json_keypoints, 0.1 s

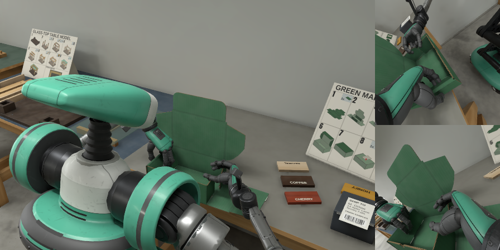R 484 -83 881, 3 97 -23, 99 0 14, 34, tips 15 21 125, 24 71 126, 6 71 124, -10 40 66, -21 39 60. L 449 120 856, -1 16 -99, -8 98 16, 28, tips 16 -30 123, 24 -73 125, 6 -74 125, -10 -41 62, -21 -39 56. Base. Camera -417 -610 1629, 72 50 -48, 56 -83 -2
{"right": {"points": [480.1, -199.7, 909.1, 456.7, -83.0, 877.7, 510.4, -82.9, 885.1], "thumb": [14.9, 21.4, 125.2], "index": [23.5, 70.7, 125.6], "middle": [6.2, 70.6, 124.4], "ring": [-10.2, 40.2, 66.2], "little": [-21.0, 39.1, 59.7]}, "left": {"points": [450.0, 100.5, 974.3, 446.8, 143.6, 859.8, 450.6, 96.1, 852.0], "thumb": [16.0, -30.3, 123.2], "index": [24.0, -73.4, 125.4], "middle": [6.4, -73.8, 124.8], "ring": [-9.8, -40.7, 62.1], "little": [-21.2, -39.4, 56.3]}, "base": [0.0, 0.0, 0.000]}

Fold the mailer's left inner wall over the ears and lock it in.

{"right": {"points": [480.0, -198.4, 902.9, 455.7, -81.7, 871.8, 511.4, -81.5, 879.9], "thumb": [5.5, 18.8, 123.6], "index": [23.5, 70.1, 125.6], "middle": [6.3, 70.1, 124.4], "ring": [-10.4, 40.0, 66.3], "little": [-20.7, 39.1, 59.6]}, "left": {"points": [450.7, 102.3, 974.0, 447.5, 143.7, 859.4, 451.0, 101.3, 852.1], "thumb": [15.9, -31.5, 123.2], "index": [23.3, -69.3, 125.2], "middle": [6.4, -71.2, 124.6], "ring": [-9.9, -40.9, 62.2], "little": [-20.8, -39.8, 56.0]}, "base": [-0.1, 0.0, 0.000]}
